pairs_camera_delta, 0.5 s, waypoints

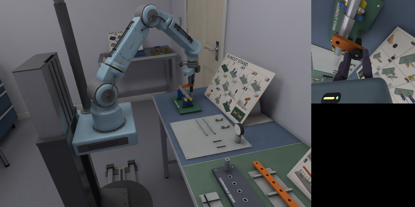R 222 -139 1226, 8 88 47, 59 -42 69, 29. Base. Camera 611, -8 -88 -46

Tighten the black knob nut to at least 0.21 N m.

position x=+4 y=+7 z=-14 rotation rx=+5.0 ry=+57.7 rz=+30.6 grip=-13 | base forward=+0 left=+0 turn_left=+0.0
